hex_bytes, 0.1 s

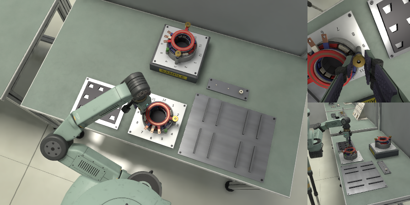R -59 1075 337, 0 100 0, -69 0 72, 23. Base. Camera 1193, 0 95 31, 100 0 0

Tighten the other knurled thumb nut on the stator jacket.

80480480080080174CDA6800800800
